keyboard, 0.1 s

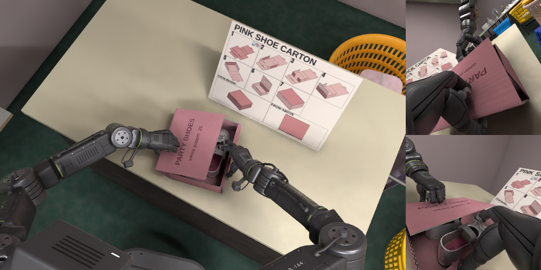R 66 1190 370, -48 88 7, -19 -18 97, 81, tips 12 -13 102, 20 88 105, 5 89 105, -8 34 56, -18 33 50. L -95 1227 414, 33 94 2, -94 33 -6, 17, tips 14 -6 95, 17 -35 53, 5 -36 61, -8 -34 56, -18 -33 50. Base. Camera 1281, 0 93 36, 100 0 0

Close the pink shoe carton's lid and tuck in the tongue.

R> d2 s1 e3 x1 thumb 1 0 1 L> x1
